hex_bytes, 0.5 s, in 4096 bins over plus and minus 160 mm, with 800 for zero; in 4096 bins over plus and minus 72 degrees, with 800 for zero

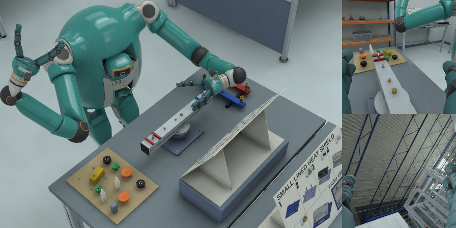R -456 949 1253, 54 -76 36, 78 61 12, 126, tips 0 -75 146, 12 74 147, -12 74 147. L 32 1354 1383, -91 7 -41, -41 4 91, 126, tips 0 75 145, 12 -74 147, -12 -74 147. Base. Camera 1560, -2 73 69, 100 3 0

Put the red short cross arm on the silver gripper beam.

9F088C7FE702AA073A000800800800800800800800800800800800800800800800000800800800800800800800800800800800800
